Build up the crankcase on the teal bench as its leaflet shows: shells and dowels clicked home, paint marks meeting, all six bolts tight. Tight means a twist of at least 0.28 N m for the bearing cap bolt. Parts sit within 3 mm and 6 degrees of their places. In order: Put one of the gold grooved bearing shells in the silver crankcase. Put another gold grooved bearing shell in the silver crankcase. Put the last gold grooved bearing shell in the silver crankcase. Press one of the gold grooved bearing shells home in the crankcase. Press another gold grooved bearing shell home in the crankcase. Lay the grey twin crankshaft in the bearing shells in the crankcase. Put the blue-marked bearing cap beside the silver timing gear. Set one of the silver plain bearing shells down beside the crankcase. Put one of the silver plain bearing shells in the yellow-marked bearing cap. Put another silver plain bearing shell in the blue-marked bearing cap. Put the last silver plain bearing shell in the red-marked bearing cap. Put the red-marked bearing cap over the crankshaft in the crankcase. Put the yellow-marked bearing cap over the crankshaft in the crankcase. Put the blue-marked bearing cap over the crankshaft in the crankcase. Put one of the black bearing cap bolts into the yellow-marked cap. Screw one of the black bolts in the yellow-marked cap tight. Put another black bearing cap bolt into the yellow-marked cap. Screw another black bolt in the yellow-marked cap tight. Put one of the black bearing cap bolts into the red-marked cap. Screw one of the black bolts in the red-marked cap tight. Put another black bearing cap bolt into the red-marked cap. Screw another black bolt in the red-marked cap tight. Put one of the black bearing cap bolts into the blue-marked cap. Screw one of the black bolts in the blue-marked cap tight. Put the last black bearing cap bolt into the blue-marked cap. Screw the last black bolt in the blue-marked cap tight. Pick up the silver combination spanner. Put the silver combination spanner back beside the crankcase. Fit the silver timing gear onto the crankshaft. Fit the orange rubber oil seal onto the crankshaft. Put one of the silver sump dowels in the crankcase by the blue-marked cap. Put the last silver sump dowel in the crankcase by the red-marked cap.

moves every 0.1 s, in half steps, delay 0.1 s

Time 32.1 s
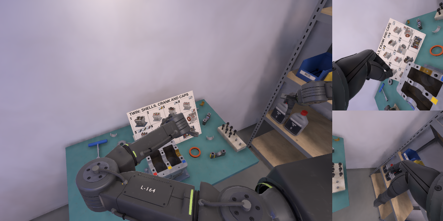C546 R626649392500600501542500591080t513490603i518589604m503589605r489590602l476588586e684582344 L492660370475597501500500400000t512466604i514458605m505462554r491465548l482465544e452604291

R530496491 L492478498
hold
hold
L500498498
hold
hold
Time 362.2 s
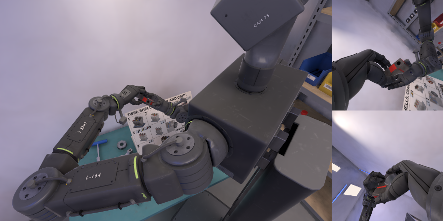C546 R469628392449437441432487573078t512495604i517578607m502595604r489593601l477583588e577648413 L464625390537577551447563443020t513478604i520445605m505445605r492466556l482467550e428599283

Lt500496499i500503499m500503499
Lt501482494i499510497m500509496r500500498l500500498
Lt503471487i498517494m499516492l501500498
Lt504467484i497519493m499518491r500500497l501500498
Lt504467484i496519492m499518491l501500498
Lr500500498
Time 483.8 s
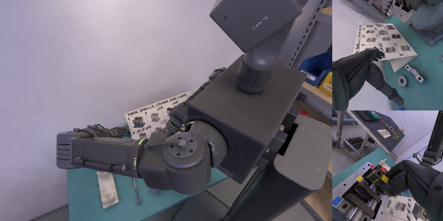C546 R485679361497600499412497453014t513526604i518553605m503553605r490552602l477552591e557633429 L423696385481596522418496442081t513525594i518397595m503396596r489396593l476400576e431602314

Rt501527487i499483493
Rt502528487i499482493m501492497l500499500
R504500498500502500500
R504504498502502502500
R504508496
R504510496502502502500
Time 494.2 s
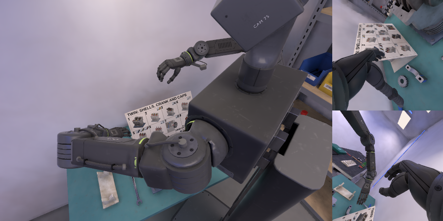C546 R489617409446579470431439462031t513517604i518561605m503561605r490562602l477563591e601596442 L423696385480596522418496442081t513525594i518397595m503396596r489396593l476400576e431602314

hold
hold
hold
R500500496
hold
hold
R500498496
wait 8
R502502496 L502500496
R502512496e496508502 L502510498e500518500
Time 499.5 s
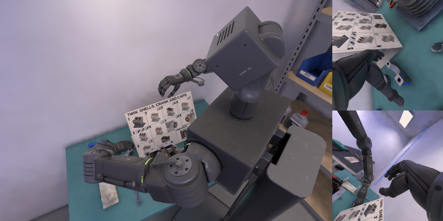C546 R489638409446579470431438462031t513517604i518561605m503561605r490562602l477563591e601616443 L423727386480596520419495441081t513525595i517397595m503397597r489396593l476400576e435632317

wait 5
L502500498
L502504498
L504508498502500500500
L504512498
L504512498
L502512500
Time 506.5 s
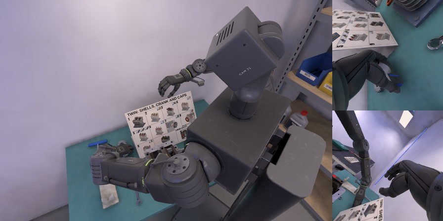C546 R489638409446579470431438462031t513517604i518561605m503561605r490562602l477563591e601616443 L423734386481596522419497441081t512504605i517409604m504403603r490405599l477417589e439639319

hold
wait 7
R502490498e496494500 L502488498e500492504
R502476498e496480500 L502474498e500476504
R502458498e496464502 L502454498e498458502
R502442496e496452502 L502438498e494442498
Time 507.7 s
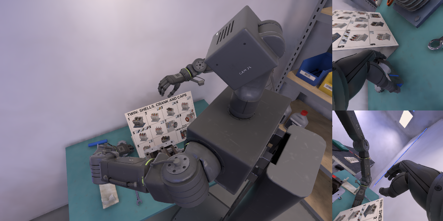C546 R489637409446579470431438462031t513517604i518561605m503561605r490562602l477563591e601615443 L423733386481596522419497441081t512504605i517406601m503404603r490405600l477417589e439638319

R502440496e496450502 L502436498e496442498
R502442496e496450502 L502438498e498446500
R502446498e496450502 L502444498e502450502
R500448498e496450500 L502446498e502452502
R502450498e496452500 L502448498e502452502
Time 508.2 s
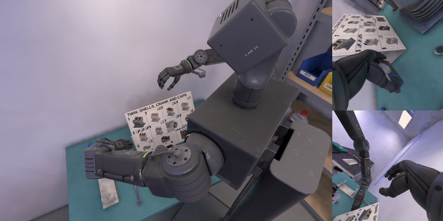C546 R489625409446579470431438462031t513517604i518561605m503561605r490562602l477563591e601605443 L423721386481596522419497441081t512504605i517406601m503404603r490405600l477417589e438626318

R502454496e496456500 L502452498e504456504
R502466496e496462500 L502464496e510468508
hold
hold
hold
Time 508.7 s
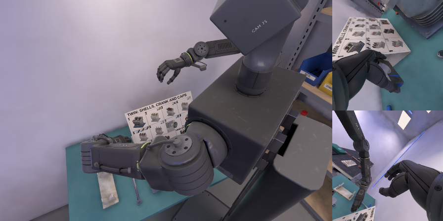C546 R489618409446579470431438462031t513517604i518561605m503561605r490562602l477563591e601596443 L423714386481596522419497441081t512504605i517406601m503404603r490405600l477417589e439618319

hold
Rt500497500i500503500m500503500r500503500l500503500 L500476494
Rt500496500i500504500m500504500r500504500l500505500 L500454490
Rl500504500 L498426484
L499408480500500498500
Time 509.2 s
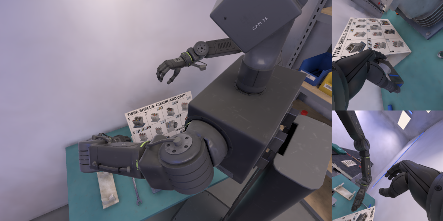C546 R489617409446579470431438462036t513515605i518563605m503564605r490564602l477566592e601595443 L423711385480596522419497441081t512504605i517406601m503404603r490405600l477417589e437616318

L512408484500496488500
L530420489499492476500
L544440495499488468500
L552456500499486462500
L554468502499486460500
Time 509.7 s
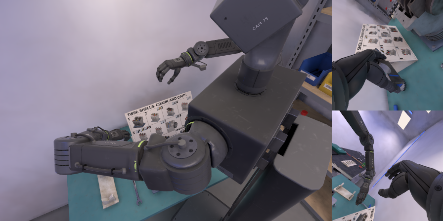C546 R489617409446579470431438462039t513513604i518565605m503565605r490565602l477568591e601595443 L426695383489597521422504438081t512504605i517406601m503404603r489405600l477418589e430602311

L552472502499486460500
L552472502497486460500
L552472502497486460500
L550470503497488460500
L550468503499488460500
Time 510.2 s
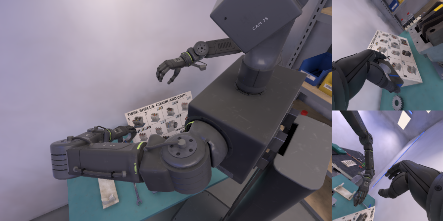C546 R489617409446579470431438462039t513513604i518565605m503565605r490565602l477568591e601595443 L438689384514597519433524430081t512504605i517406601m503404604r489405600l477418589e429603308

L548466505499488460500
L548466505499488460500
L548466505497488458500
L546464505497488458500
L544462505497488458500
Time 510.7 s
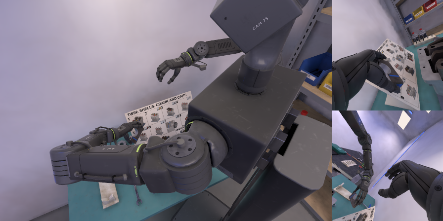C546 R489617409446579470431438462039t513513604i518565605m503565605r490565602l477568591e601595443 L448684385537591520446538425081t512505605i517406601m503404604r489405600l477418589e430605306

L542462505497490460500
L540460507497490460500
L538460505497490460500
L536460507497490460500
L534460507497490458500
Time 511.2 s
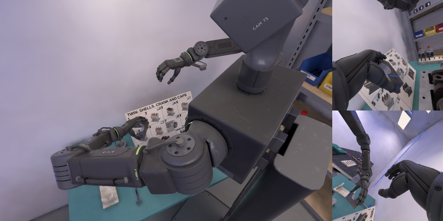C546 R489617409446579470431438462039t513513604i518565605m503565605r490565602l477568591e601595443 L458675387562576522467550420081t512505605i517406601m503404604r489405600l477418589e430608304

R502498496 L532462507497490458500
L532462507497490458500
L532460507497492458500
L530460507497492458500
L528460507499492460500
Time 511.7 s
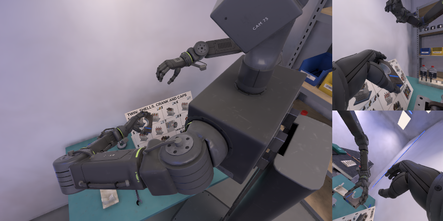C546 R489617409446579470431438462039t513513604i518565605m503565605r490565602l477568591e601595443 L465667389580555525489554417081t512505605i517406601m503404604r489405600l477418589e431611303

L526460509499492460500
L526462507497492458500
L524462507497492458500
L520462507497492458500
L518462507499494458500
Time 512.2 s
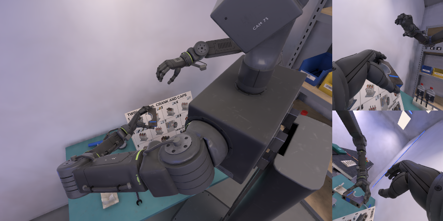C546 R489617409446579470431438462039t513513604i518565605m503565605r490565602l477568591e601595443 L471659392591530529509552415081t511505604i517406601m502404604r489405600l477418589e433615301

R502498496 L516462508499494458500
L516464508499494458500
L516464510499494460500
L516466508499494460500
L512466508499494458500
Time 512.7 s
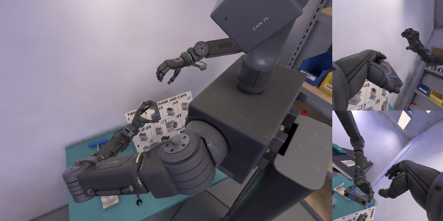C546 R489617409446579470431438462039t513513604i518565605m503565605r490565602l477568591e601595443 L474651394594506532526546415081t511505604i517406601m502404604r489405600l477418589e435620301

L510468508499494458500e512520504
L508468508499494458500
L508470510499494458500
L506470510499494458500
L504470508499494458500
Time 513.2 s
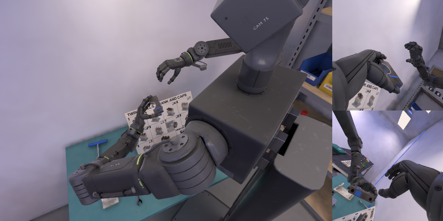C546 R489617409446579470431438462039t513513604i518565605m503565605r490565602l477568591e601595443 L476644396591479536542535416081t511505604i517406601m502404604r489405600l477418589e437624300

L502472508501494458500
R502498496 L502474508501494460500
L502476506501494462500
L502480504501496468500
L502484502501496474500
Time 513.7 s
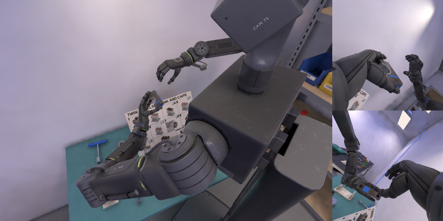C546 R489617409446579470431438462039t513513604i518565605m503565605r490565602l477568591e601595443 L476637399577451541555519418081t511505604i517406601m502404604r489405600l477418589e441629300

L502488502499498482500
L502492500500498488500
hold
hold
hold
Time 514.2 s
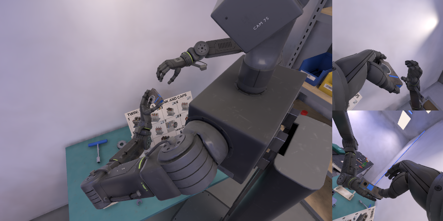C546 R489617409446579470431438462039t513513604i518565605m503565605r490565602l477568591e601595443 L476635400570442542558511419081t511505604i517406601m502404604r489405600l477418589e443632300

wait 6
R500502496
R498506494
R496510492500500502500
R496512492
R496512492498500502500
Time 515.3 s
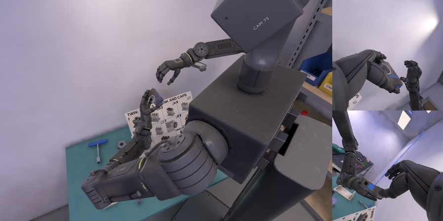C546 R488618409446578470432438462039t513513604i518565605m503565605r490565602l477568591e600596443 L476635400569442542558511419081t511505604i517406601m502404604r489405600l477418589e443632300

R496512492
R496512492498502502500
R496512492
R496512492500502504500
R494512492
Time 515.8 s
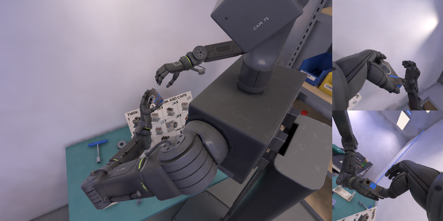C546 R487621408445577469432437463039t513513604i518565605m503565605r490565602l477568591e599598443 L476635400569442542558511419081t511505604i517406601m502404604r489405600l477418589e443632300

R494512492
R494512492500500502500
R496512492
R496512494498500502500
R496512494498500502500
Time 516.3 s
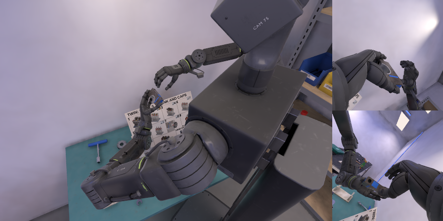C546 R486624407443576469433435463039t513513604i518565605m503565605r490565602l477568591e598600443 L476635400569442542558511419081t511505604i517406601m502404604r489405600l477418589e443632300

R496512494
R494510492500500502500
R494510492500500502500
R494510492
R496510492500500502500
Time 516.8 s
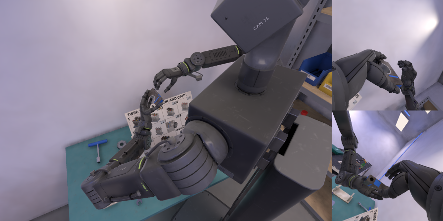C546 R485626406442575468434434464039t513513604i518565605m503565605r490565602l477568591e597603443 L476635400569442542558511419081t511505604i517406601m502404604r489405600l477418589e443632300

R496510492500502502500
R496512492
R496512492500500502500
R494512492500500502500
R492510492
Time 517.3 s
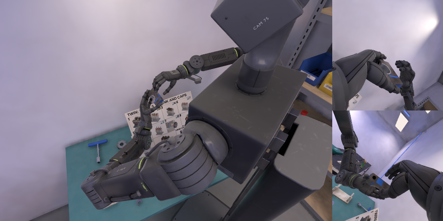C546 R483629405441574468435433464039t513513604i518565605m503565605r490565602l477568591e596605442 L476635400569442542558511419081t511505604i517406601m502404604r489405600l477418589e443632300

R492510492
R494510492
R494510492
R494510490
R492510492
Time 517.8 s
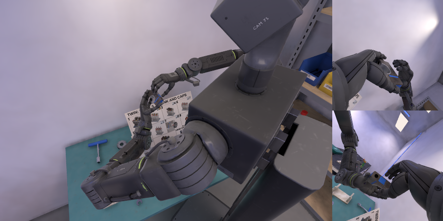C546 R481631404441574468435433465039t513513604i518565605m503565605r490565602l477568591e594607442 L476635400569442542558511419081t511505604i517406601m502404604r489405600l477418589e443632300

R492510492
R492510492
hold
hold
R500500496500500502500
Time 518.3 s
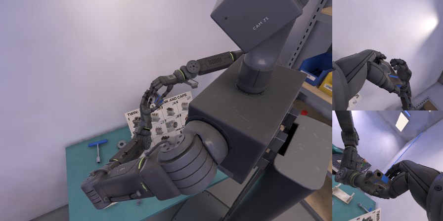C546 R480634403441574468435433465039t513513604i518565605m503565605r490565602l477568591e592609442 L476635400569442542558511419081t511505604i517406601m502404604r489405600l477418589e443632300

hold
hold
R502498498500500500500
hold
hold
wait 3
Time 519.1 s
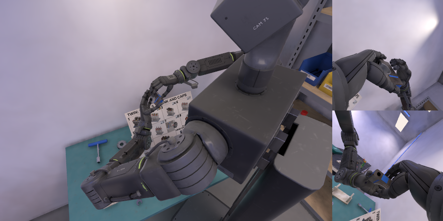C546 R480634403440574468435432465039t513513604i518565605m503565605r490565602l477568591e592609442 L476635400569442542558511419081t511505604i517406601m502404604r489405600l477418589e443632300

Rt500504500i500497500m500497500r500498500l500496500
Rt500509500i500492500m500491500r500492500l500491500
Rt500513500i500488500m500488500r500488500l500487500
Rt500512500i500488500m500488500r500488500l500488500
Rt500504499i500498499m500499499r500494500l500495500
R500500496t501512495i499495497m500498498r500498499
Rt503526488i499489495m501495497r500496499l500499500
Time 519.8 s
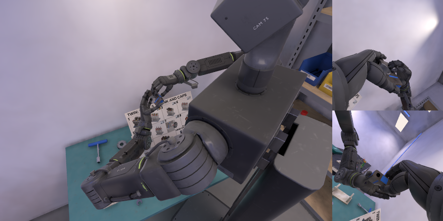C546 R480634403440574468435432465017t513524605i518554606m503554606r489554602l477553592e592609442 L476635400570442542558511419081t510505604i517406601m502404604r489405600l477418589e443632300

Rt504531484i499484494m501492496r501495498
Rt504529486
Rt504529486i500482494m500490497r501494498l501497499
hold
Rt504530485i500483494r500495498
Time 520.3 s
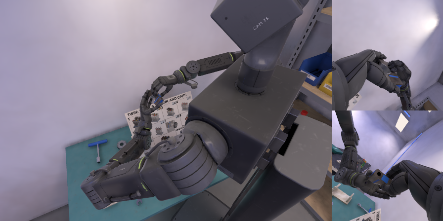C546 R479634403440574468436432464014t513527603i517554604m504555604r490554602l477554592e591610442 L476635400569442542558511419081t511505604i517406601m502404604r489405600l477418589e443632300

Rl500498500
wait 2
L500498498t498482502i500503502m502515503r501508502
Lt500499500i499500500m500500501r500500501
Lt500501500i500499499m500499499r500499499l500499500
Lt500501500i500496497m501499498r501498499l500498499
Li501494496m501498498r501498498l500498499
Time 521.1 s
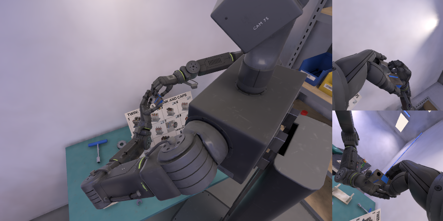C546 R479634403440574468435432464014t514527604i518553605m503554605r490553601l477553592e591610442 L476635400569442542558511419081t511508604i517408603m501403604r488404600l477417588e443632300

Lt500499500i500493495m500498498r500497498
Lt501508496i500490493m501494495r500493495l499488491
Lt501517490i500487490m501491492r500489492l499484488
Lt504518489m501494494r501491493
Lt501509494i501493494m501499499r501496497l500493494
